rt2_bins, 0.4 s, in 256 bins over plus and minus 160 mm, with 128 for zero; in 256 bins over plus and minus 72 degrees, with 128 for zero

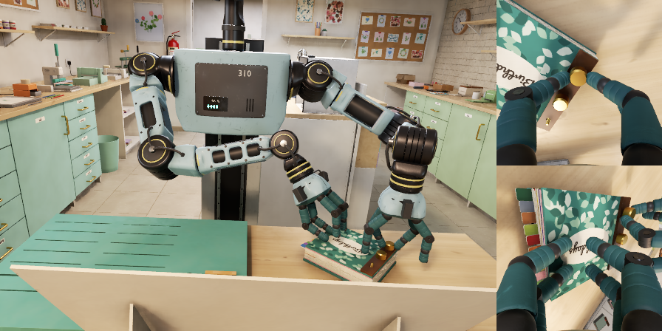R 395 248 59, 39 51 -76, 47 60 65, 14, tips 19 -15 131, 19 15 131, -19 15 131, -19 -15 131. L 455 358 59, 0 0 -100, 21 98 0, 15, tips 18 14 131, 19 -17 131, -19 -56 131, -19 56 131. Base. Camera 1062 40 441, -94 2 -33, 0 100 4

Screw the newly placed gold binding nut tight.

0 128 128 128 128 128 128 190 128 128 128 128 128 128 128 128 128 128 128 128 122 121 129 128 128 64 254 128 128 128 128 128 128 128 128 128 128 128 128 128 128 128
